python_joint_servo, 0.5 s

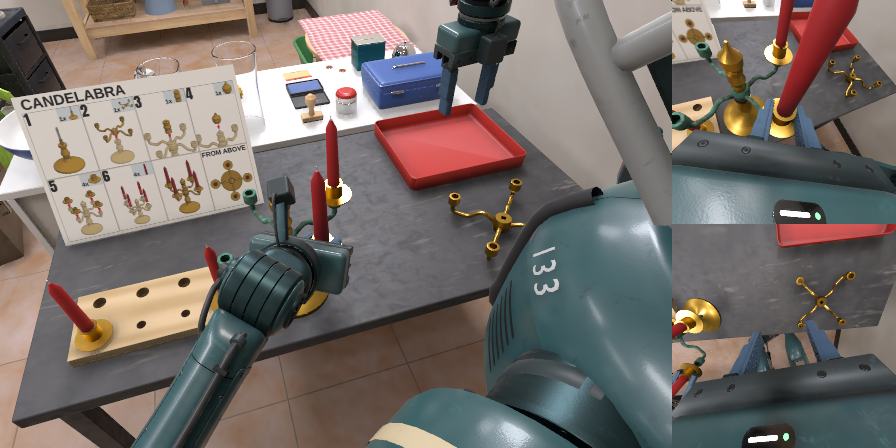R joints 133 61 -114 112 -66 96 -112, 390 -279 297, 0 0 -100, -34 -94 0, 60. L joints 46 49 -49 139 58 -61 19, 385 42 213, 42 -70 -58, -86 -52 0, 28. Torso joints 383. Base. Camera 91 284 635, 52 -48 -71, -70 -72 -3
right.servo_j([2.322, 1.057, -1.989, 1.958, -1.153, 1.673, -1.949])
right.gripper.move(0.060)
left.servo_j([0.807, 0.856, -0.853, 2.425, 1.018, -1.061, 0.327])
left.gripper.move(0.028)
torso.move(0.383)
base.move(0.000, 0.000, 0.000)

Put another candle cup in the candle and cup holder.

left.servo_j([0.819, 0.902, -0.817, 2.426, 1.077, -1.053, 0.315])
left.gripper.move(0.000)
